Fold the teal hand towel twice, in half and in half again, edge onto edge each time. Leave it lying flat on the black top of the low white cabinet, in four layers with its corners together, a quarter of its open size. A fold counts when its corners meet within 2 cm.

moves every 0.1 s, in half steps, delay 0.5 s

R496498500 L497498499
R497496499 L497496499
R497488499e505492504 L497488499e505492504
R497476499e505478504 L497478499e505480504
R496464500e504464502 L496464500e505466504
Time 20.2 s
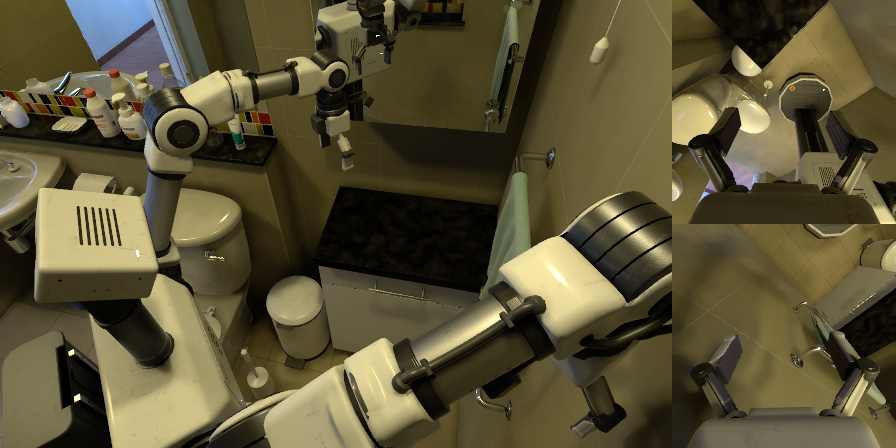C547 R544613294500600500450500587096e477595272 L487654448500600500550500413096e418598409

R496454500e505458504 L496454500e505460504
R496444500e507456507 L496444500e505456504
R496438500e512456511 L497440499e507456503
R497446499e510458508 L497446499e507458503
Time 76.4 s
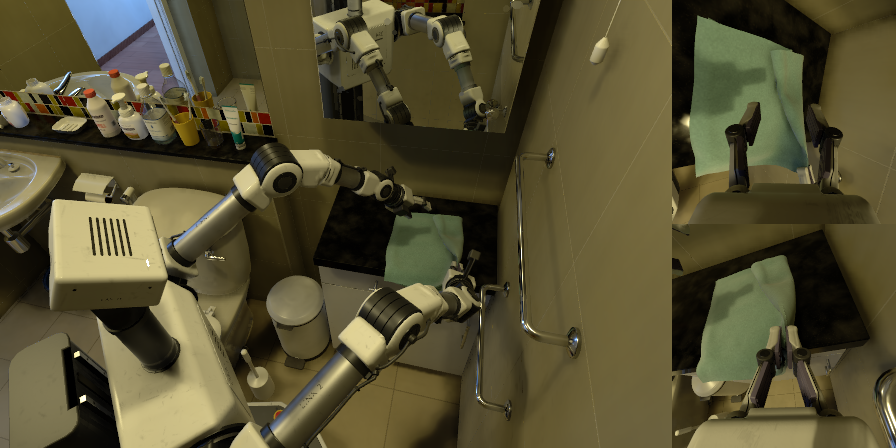C547 R566742426518550585592521468005e508664342 L543730469560574531579439492055e455642422

L428520439490482459500
L424508437487486458500
L422498438486490459500
L425488439485494462500
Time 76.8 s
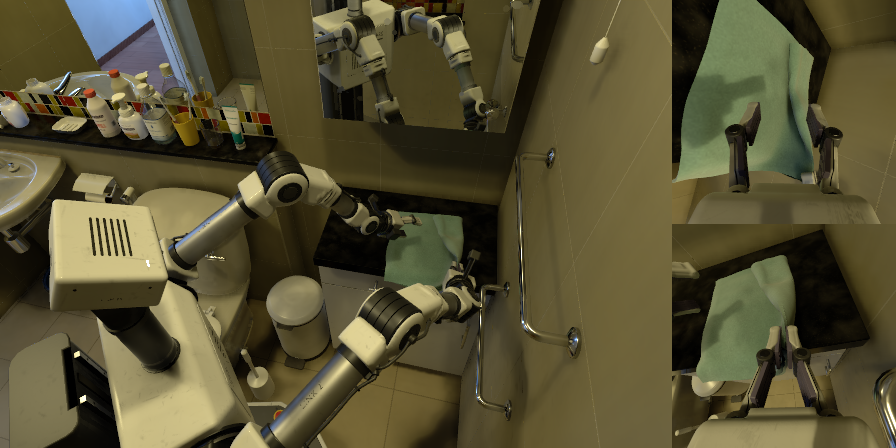C547 R566742426518550585592521468005e508664342 L535741461568561541564423509055e458643415

L431482445487498465500
L439478449487500468500
L446478456487502473500
L458480465490502480500
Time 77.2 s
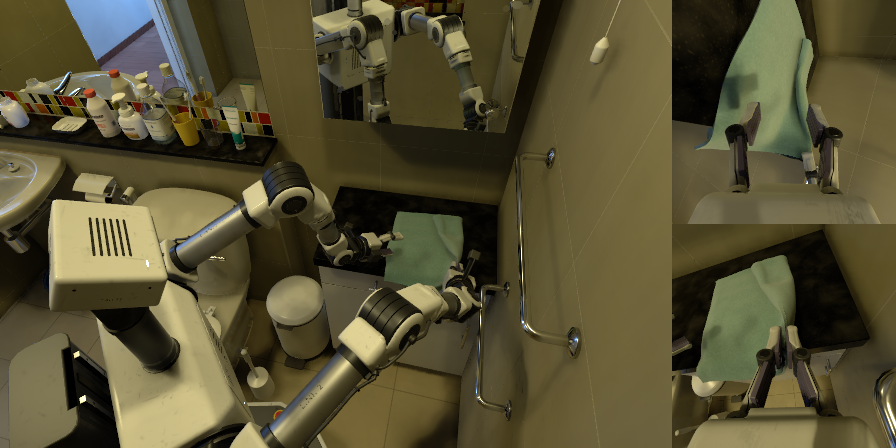C547 R566742426518550585592521468005e508664342 L520745449577545545539410522055e462645408

L470484476493502485500
L484490486
L494494494500500496500
hold
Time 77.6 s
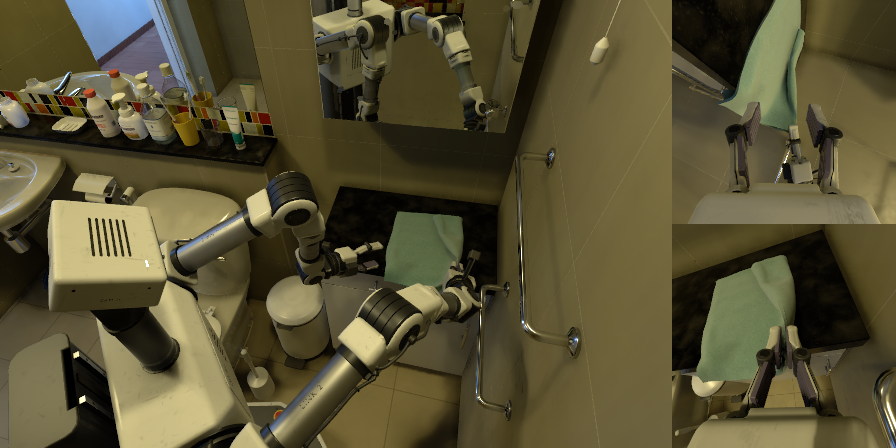C547 R566742426518550585592521468005e508664342 L507742439585531543518407532055e464647404

hold
hold
hold
hold
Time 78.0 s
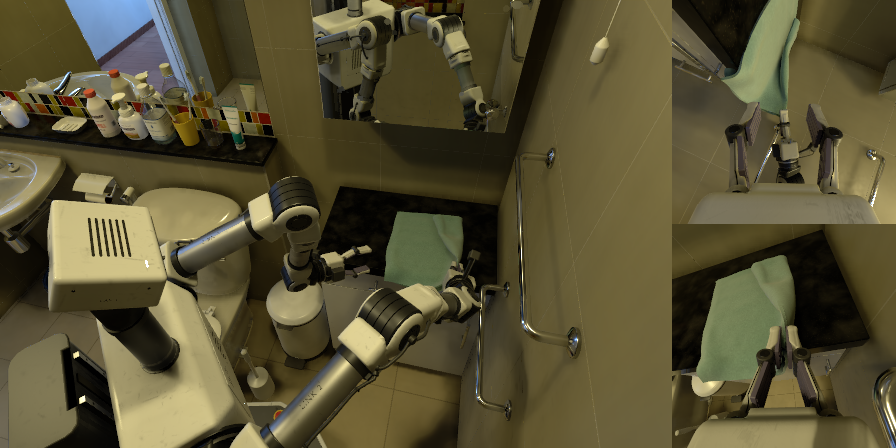C547 R566742426518550585592521468005e508664342 L501739434588526540510407536055e464648402

L500500500
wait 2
L497498499
hold
L496506498502500499503
L494534490508500497500
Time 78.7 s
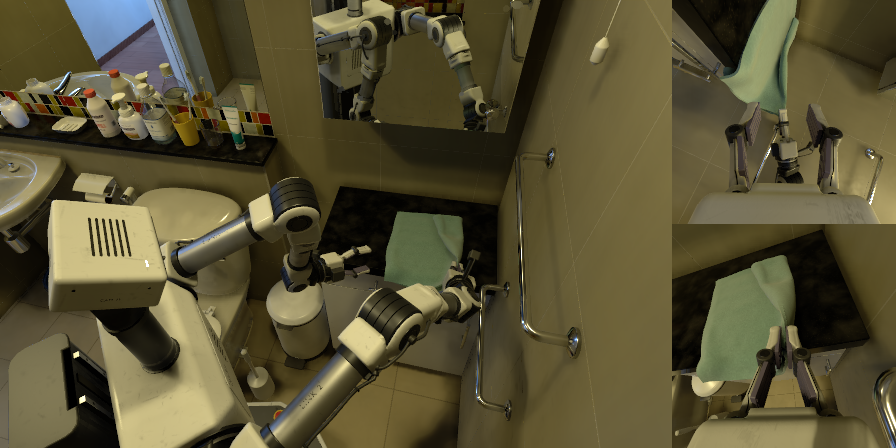C547 R566742426518550585592521468005e508664342 L502739435588525541510407536055e464648402

L490562485514500496500
L488580482518500495500
L489580483518500495500
L493574485517500494500
L496566491516500495500
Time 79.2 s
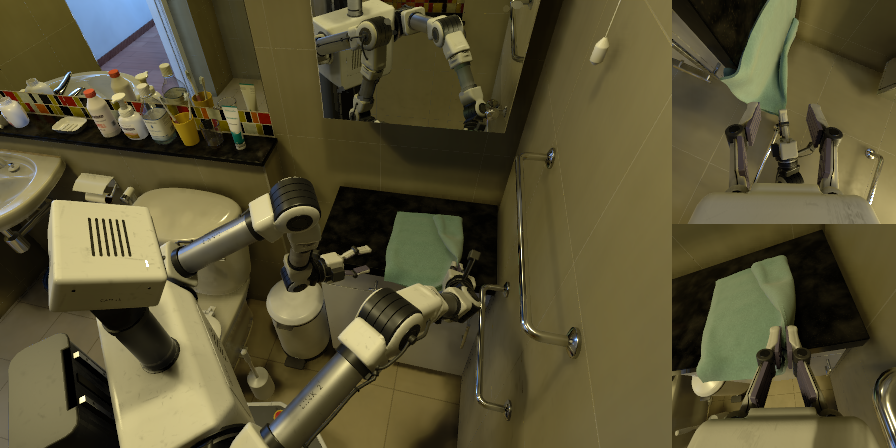C547 R566742426518550585592521468005e508664342 L501740435588524541510407535058e466651403

L500560496516500495500
L502552499514500496500
L502532499
hold
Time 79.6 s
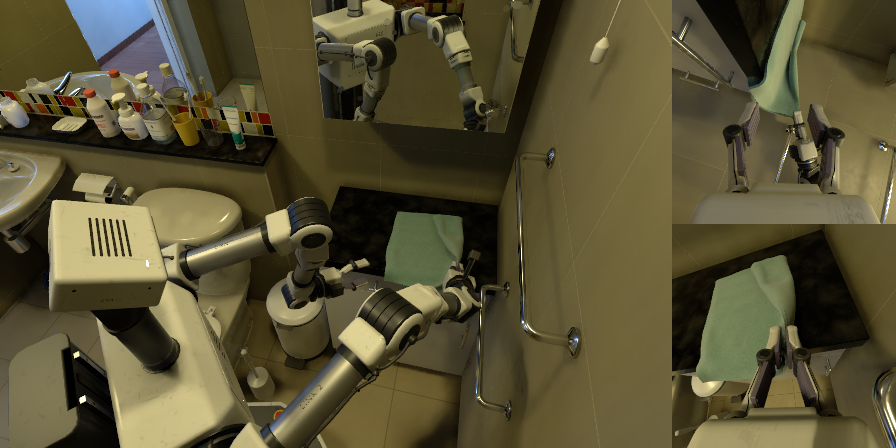C547 R566743426518550585592521468005e508664342 L500755431589517543507403524058e471673405

L499498498501502502500
hold
L499498498500500500500
hold
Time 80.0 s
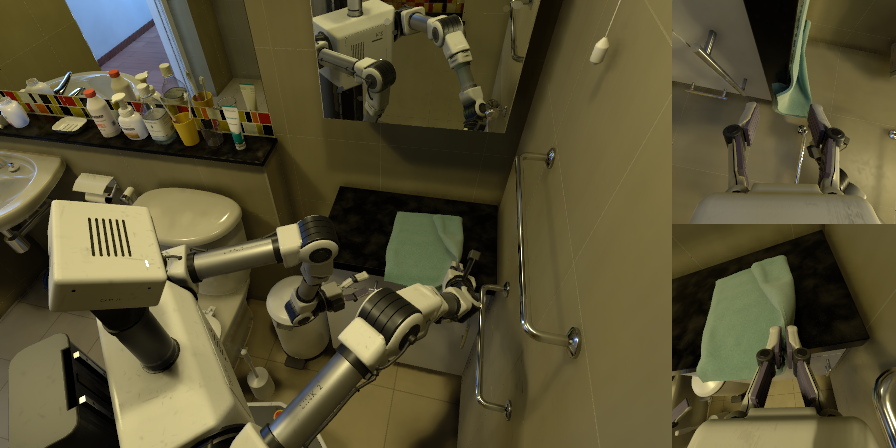C547 R566742426518550585592521468005e508664342 L500767431589509545503401514058e472687409

hold
R494494499500498500500
R482474502502490499500
R466452506502480499500
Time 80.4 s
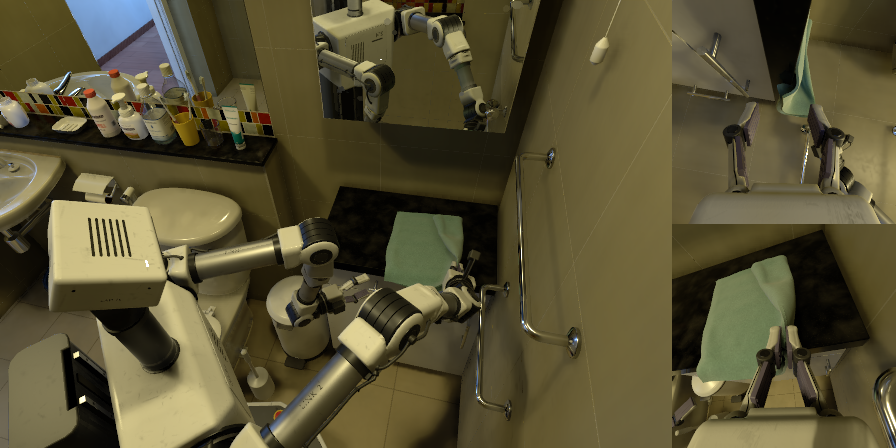C547 R566742426518550585592521468005e508664342 L500767431589509544504401513058e472686409

R455438508502474499500
R453436509502474499500 L497498499
R456438509501474502500
R456440509502474503500
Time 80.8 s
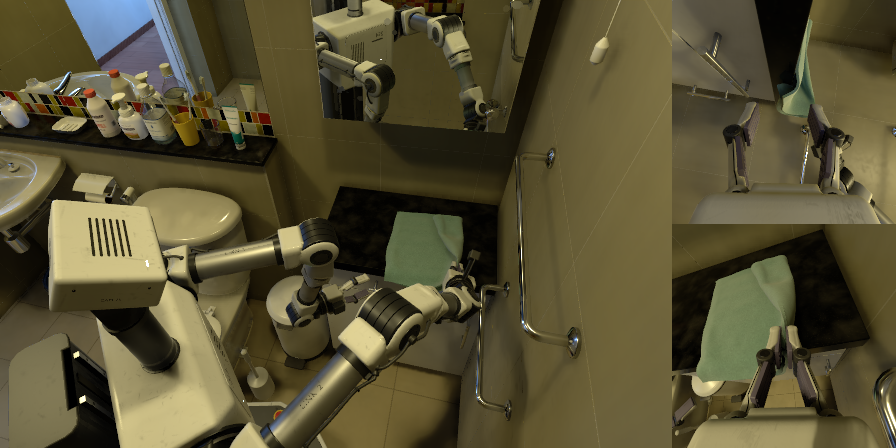C547 R566742426517550585593521469005e508663342 L500768431589509544504401514058e472687409

R456440509502474503500
R453444509503476505500
R453446509503476505500
R453448509503478505500
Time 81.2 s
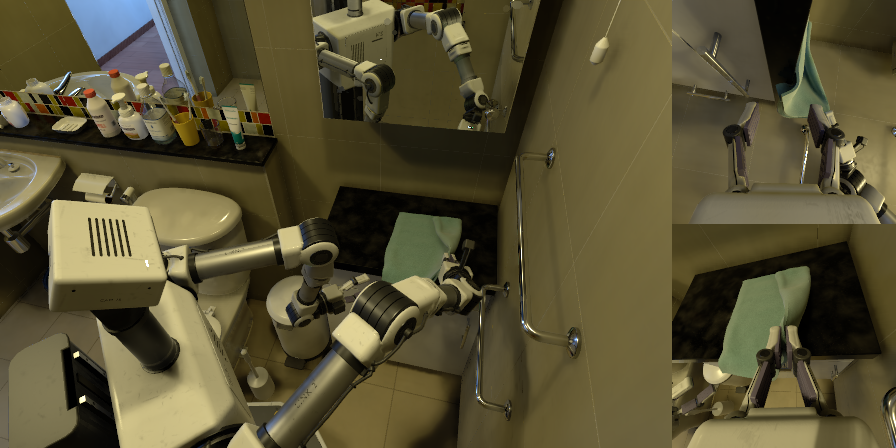C547 R558731428505549587597520484005e505655341 L500767431589509544504401514058e472687409

R453448509504478507500
R453448509504478507500
R456448509504478507500
R459452507503480505500
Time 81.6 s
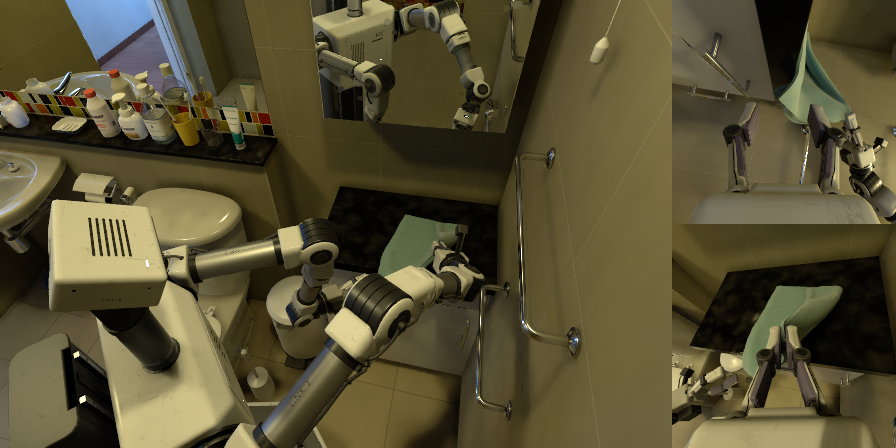C547 R550720430490548587597522499005e502650341 L500767431589509544504401514058e472687409

R472466504503486505500
hold
hold
hold
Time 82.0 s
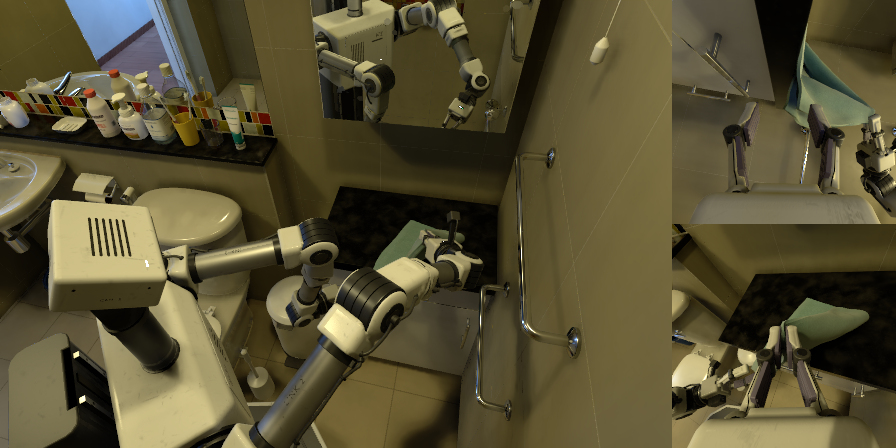C547 R541710432476546586596526513005e499647342 L500767431589509544504401514058e472687409

hold
hold
hold
hold
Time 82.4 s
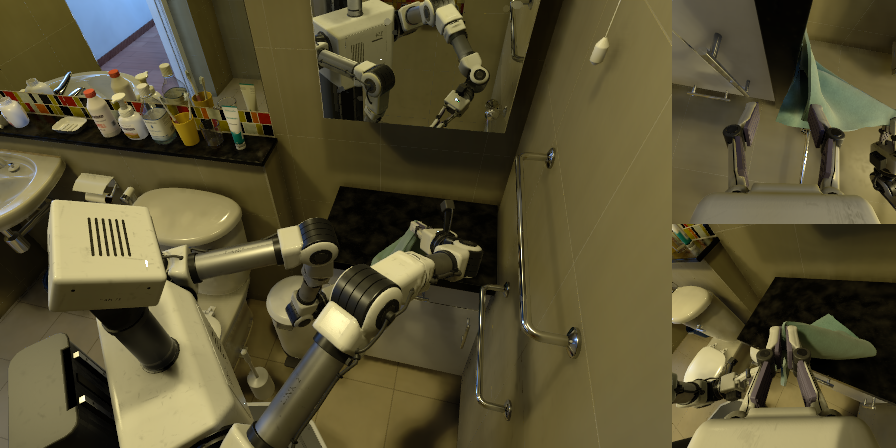C547 R537705433468544584594528521005e499646342 L500767431589509544504401514058e472687409

hold
hold
hold
hold
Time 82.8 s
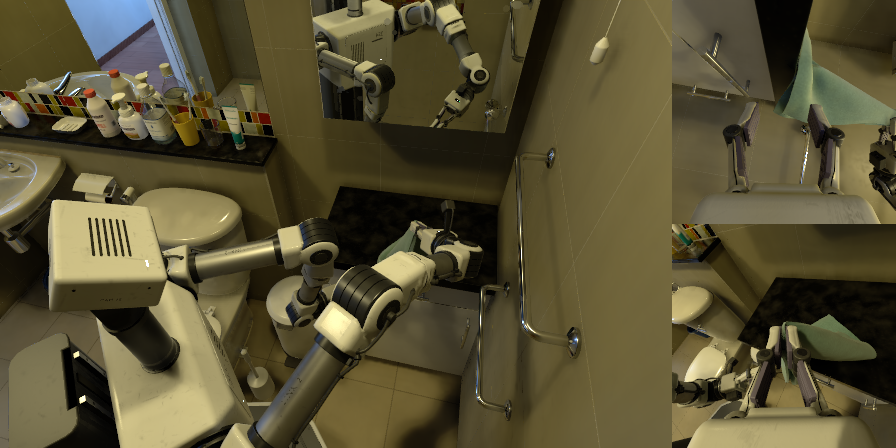C547 R537705433468544584594528521005e499646342 L500767431589509544504401514058e472687409

hold
hold
hold
hold
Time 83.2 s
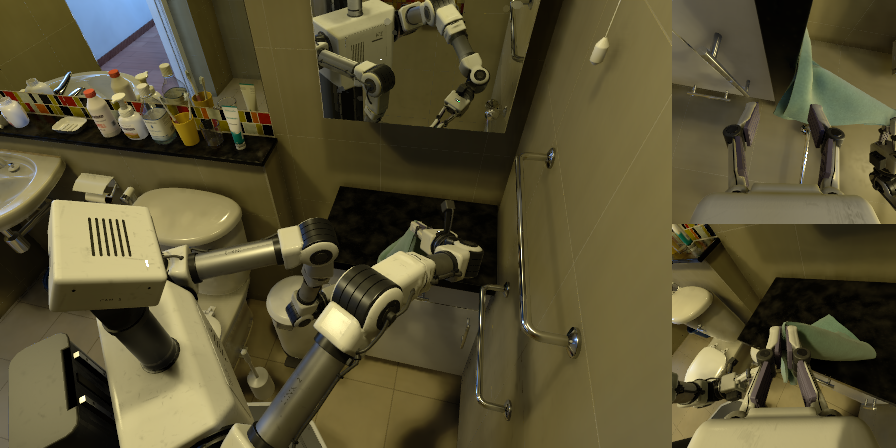C547 R537705433468544584594528521005e499646342 L500767431589509544504401514058e472687409

hold
hold
hold
hold
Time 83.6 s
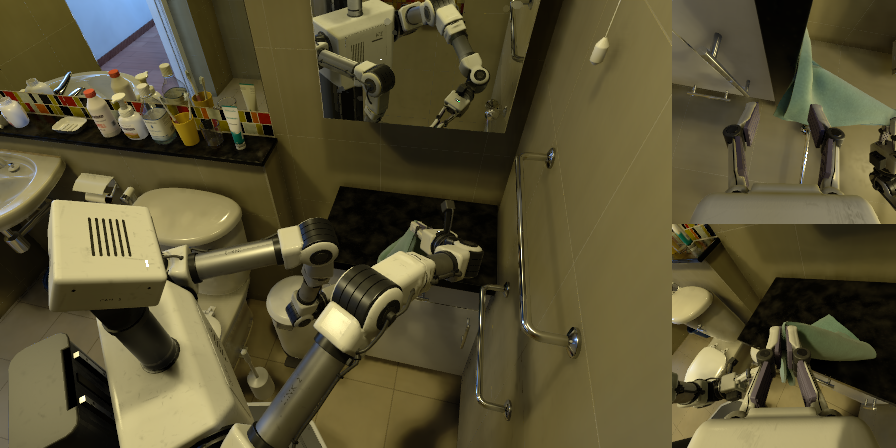C547 R537705433468544584594528521005e499646342 L500767431589509544504401514058e472687409

hold
R518504505501502497500
R539510513501506494500
R556514516503510493500
R559514517503512493500
R556512516503512493500
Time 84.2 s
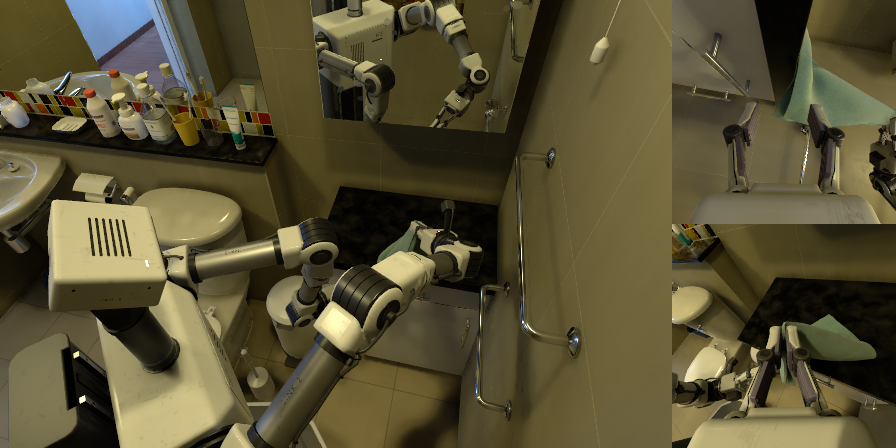C547 R537705433468544584594528521005e499646342 L500767431589509544504401514058e472687409

R550512515503512493500
R531508508
hold
R501498497
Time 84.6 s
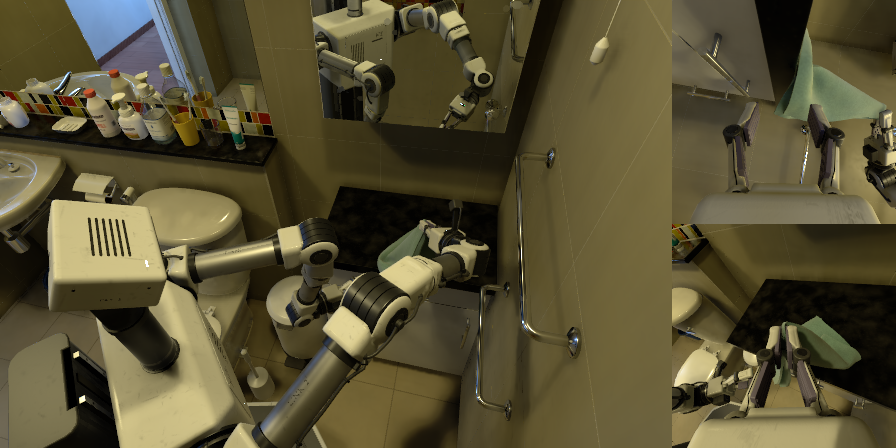C547 R546708436474544586596525517005e504654342 L500768431589509544504401514058e472687409

R498496497502502499500
hold
hold
hold
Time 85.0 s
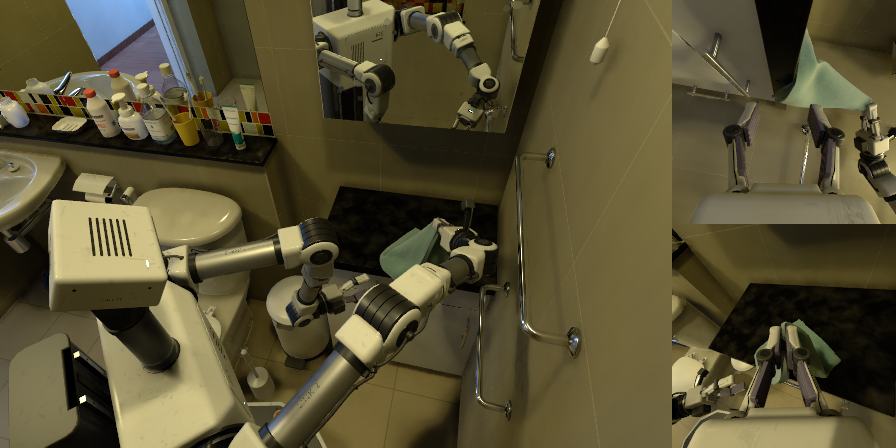C547 R554710439479544587597522512005e507661342 L500768431589509544504401514058e472687409

hold
R496498498
hold
hold
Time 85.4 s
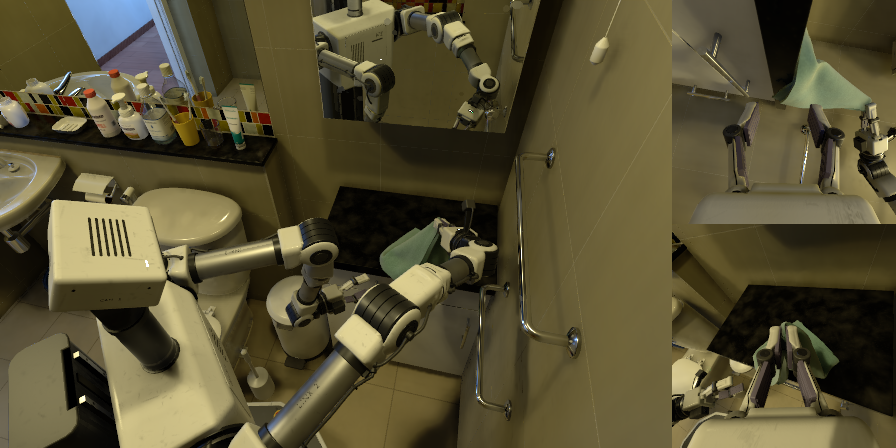C547 R554709439480543588597522511005e507661342 L500767431589509544504401514058e472687409

R506508513503510493500 L506498494504502500500
R515520526509520487500 L514500489509504499500
R520528535512526485500 L517500486512506500500
R521528536511528484500 L517500486512506500500
R521526536511528484500 L515500486512506500500
R521524532511526484500 L515500486511504498500
R512516518508518490500
R504506507 L504498495504502500500
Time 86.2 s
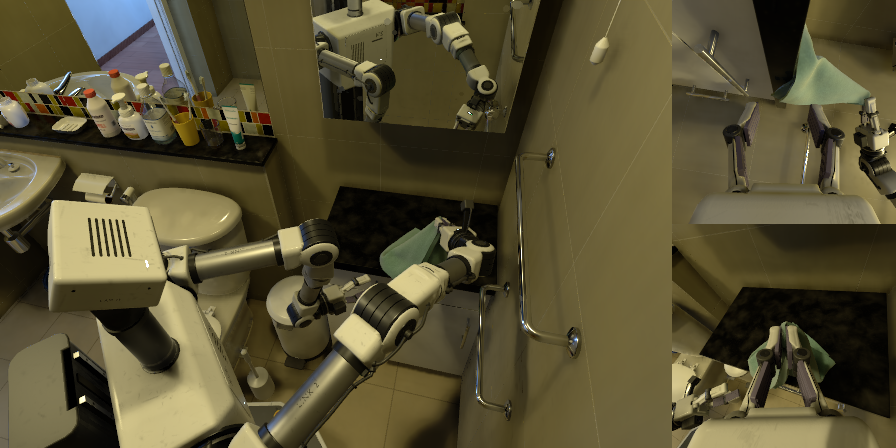C547 R556712442489541590598517504005e506663344 L502768430590507543504401510058e472688408

L498498497
hold
hold
hold
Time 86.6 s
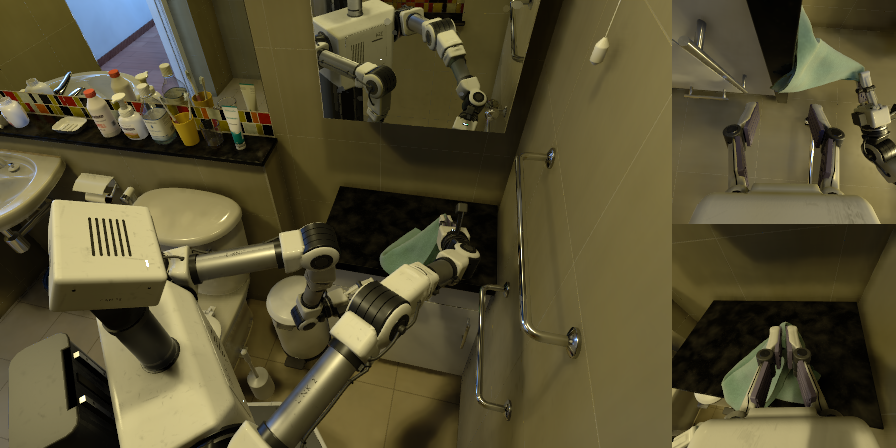C547 R560717449508535593599507489005e503667348 L506768427591504541503400502058e472689406

hold
R481484481498496501500 L501496494501500494508
R463470469498492504500 L504492488503500491514
R452462459494490506500 L504490483505500490500
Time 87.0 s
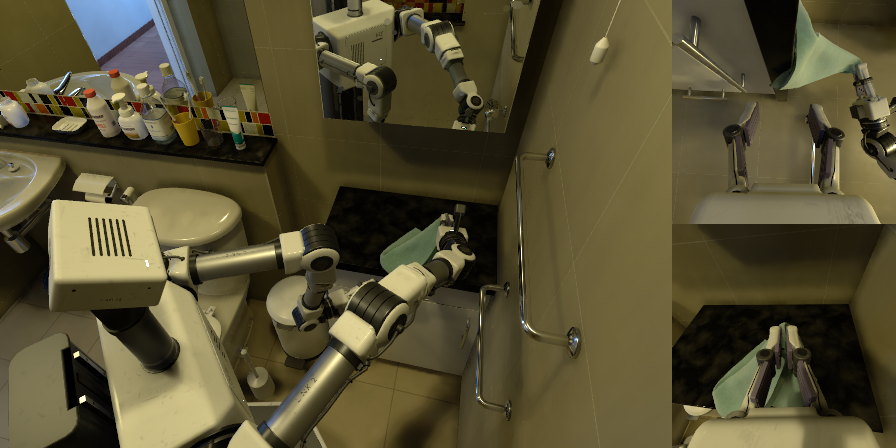C547 R561718450510534593599507487005e503668348 L506768427592503540503400501058e472690407

R451462460493488507500 L504490483505500490507
R453464461493486507500 L504492483504500488500
R453464461494486506500 L505492482506500487505
R453466461495486508500 L506492484506500487500
R456466464495488508500 L505490485505500490500
